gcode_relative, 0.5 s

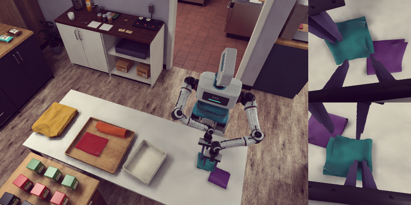R 460 51 20, 54 6 -84, 10 -99 0, 13. L 536 115 60, 17 3 -99, -2 100 3, 69. Base. Camera 1354 -13 1721, -59 -25 -77, -39 92 -1

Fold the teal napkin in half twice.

T2 G91 G1 X-8.2 Y26.5 Z-1.6 A0.1 B-0.5 C13.0 S40.9
